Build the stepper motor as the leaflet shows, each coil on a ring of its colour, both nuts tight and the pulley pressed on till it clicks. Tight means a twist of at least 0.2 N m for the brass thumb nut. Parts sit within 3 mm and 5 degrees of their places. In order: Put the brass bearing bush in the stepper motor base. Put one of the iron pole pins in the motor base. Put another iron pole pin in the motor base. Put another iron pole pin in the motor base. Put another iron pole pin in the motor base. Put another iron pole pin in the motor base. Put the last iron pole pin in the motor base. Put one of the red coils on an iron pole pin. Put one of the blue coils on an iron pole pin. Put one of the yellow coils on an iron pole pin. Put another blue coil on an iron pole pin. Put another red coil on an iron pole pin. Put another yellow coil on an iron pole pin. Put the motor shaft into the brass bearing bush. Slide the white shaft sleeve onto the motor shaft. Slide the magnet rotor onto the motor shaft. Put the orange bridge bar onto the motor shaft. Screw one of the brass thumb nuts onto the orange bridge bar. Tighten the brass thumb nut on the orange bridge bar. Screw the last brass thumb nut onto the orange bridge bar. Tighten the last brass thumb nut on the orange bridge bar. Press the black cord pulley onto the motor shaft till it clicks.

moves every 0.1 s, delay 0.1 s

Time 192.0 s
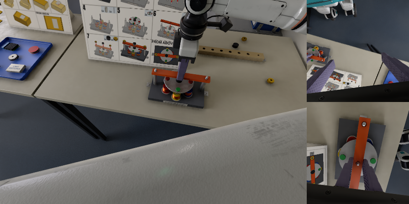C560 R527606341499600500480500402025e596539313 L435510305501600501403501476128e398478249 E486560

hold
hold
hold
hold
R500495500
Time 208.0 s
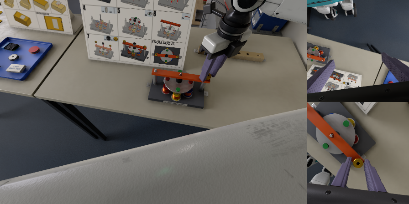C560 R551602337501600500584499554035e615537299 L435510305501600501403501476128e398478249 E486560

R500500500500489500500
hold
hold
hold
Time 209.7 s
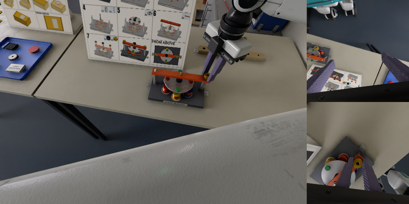C560 R551602337499600499532500405024e616537298 L435510305501600501403501476128e398478249 E486560

R500499499500555499500
R500499499500555500500
R501499499500554500500e500497500
R501499499500554500500
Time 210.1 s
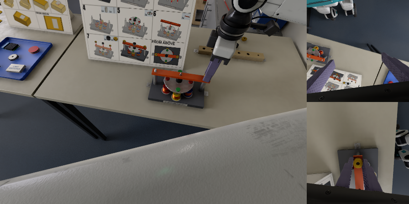C560 R551602336499600500451500413024e616538298 L435510305501600501403501476128e398478249 E486560

R501499499500554500500
R500499499500554500500
R501499499500554500500
R501499499500554500500e500498500
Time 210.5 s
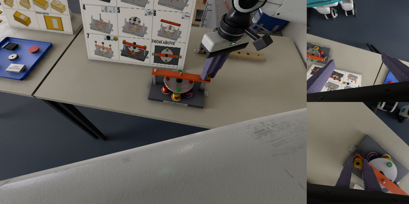C560 R551602336499600501403500476024e616538298 L435510305501600501403501476128e398478249 E486560

R501499499499554500500
R500499499499555500500
R500499499500555500500
R500499499500554500500
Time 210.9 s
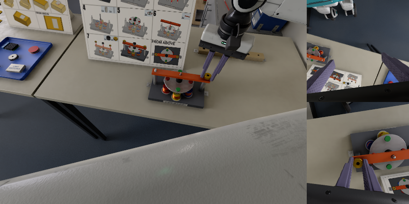C560 R551602337500600501417500556024e615538298 L435510305501600501403501476128e398478249 E486560

R500500500500554500500e499497501
R500500500500554500515
R500500500500554500510
R500500500500550500500
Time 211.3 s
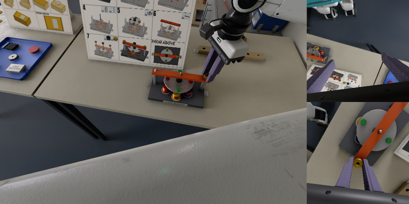C560 R551602337501600501484500599024e615537299 L435510305501600501403501476128e398478249 E486560

R500500500500531500500
R500500500500511500500
hold
hold
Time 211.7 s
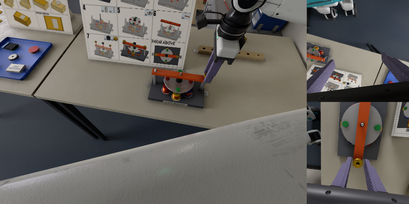C560 R551602337501600500523499597034e615538299 L435510305501600501403501476128e398478249 E486560

hold
hold
R500500500500477500500
R500500500500454500500
R500500500500447500500e500497500
